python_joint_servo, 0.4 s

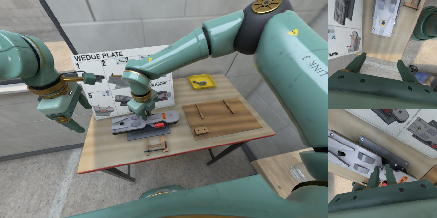R joints 115 5 -117 96 -96 75 -161, 435 15 80, 0 0 -100, 68 -73 0, 18. L joints 109 55 -93 124 135 -111 16, 401 219 171, 0 0 -100, -100 -1 0, 88. Torso joints 311. Base. Head -10 52. Camera 151 -13 480, 61 -11 -79, -17 -98 0
right.servo_j([2.004, 0.084, -2.042, 1.668, -1.667, 1.315, -2.804])
right.gripper.move(0.018)
left.servo_j([1.900, 0.952, -1.617, 2.166, 2.350, -1.944, 0.287])
left.gripper.move(0.088)
torso.move(0.311)
base.move(0.000, 0.000, 0.000)
head.move(-0.174, 0.907)

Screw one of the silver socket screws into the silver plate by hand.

right.servo_j([1.999, 0.090, -2.034, 1.671, -1.678, 1.327, -2.481])
right.gripper.move(0.000)
head.move(-0.172, 0.904)
